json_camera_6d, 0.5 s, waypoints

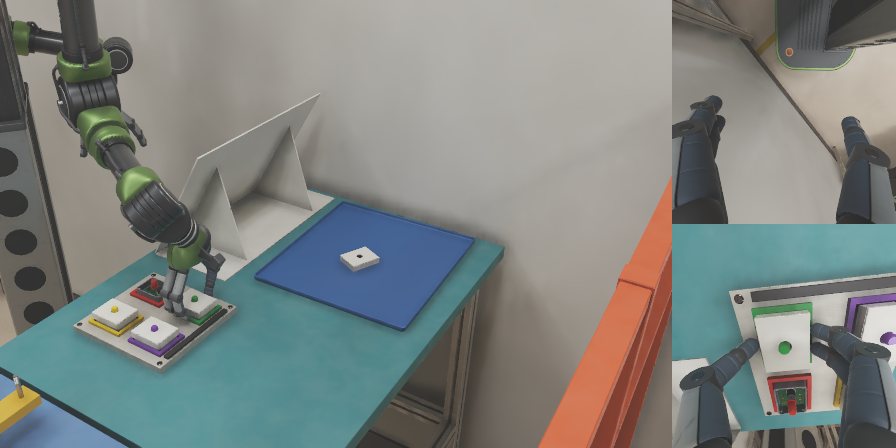R -263 144 1338, 0 88 48, -53 40 -74, 56, tips 0 -37 145, 12 37 147, -12 37 146. L -566 -199 1821, 11 84 53, -96 23 -15, 126, tips 0 75 145, 12 -74 147, -12 -74 147. Base. Camera 1695, 1 -86 -50
{"right": {"position": [-0.263, 0.144, 1.338], "rotation": [0.845, 0.257, -0.468, -0.534, 0.401, -0.744], "gripper": 0.056, "thumb": [0.000, -0.037, 0.145], "index": [0.012, 0.037, 0.147], "middle": [-0.012, 0.037, 0.146]}, "left": {"position": [-0.566, -0.199, 1.821], "rotation": [0.248, 0.489, -0.836, -0.962, 0.225, -0.153], "gripper": 0.126, "thumb": [0.000, 0.075, 0.145], "index": [0.012, -0.074, 0.147], "middle": [-0.012, -0.074, 0.147]}, "base": [0.000, 0.000, 0.000]}

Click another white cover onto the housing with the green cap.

{"right": {"position": [-0.254, 0.121, 1.318], "rotation": [0.855, 0.250, -0.455, -0.519, 0.406, -0.752], "gripper": 0.058, "thumb": [0.000, -0.038, 0.145], "index": [0.012, 0.037, 0.147], "middle": [-0.012, 0.037, 0.146]}, "left": {"position": [-0.566, -0.199, 1.821], "rotation": [0.248, 0.490, -0.836, -0.962, 0.225, -0.153], "gripper": 0.126, "thumb": [0.000, 0.075, 0.145], "index": [0.012, -0.074, 0.147], "middle": [-0.012, -0.074, 0.147]}, "base": [0.000, 0.000, 0.000]}
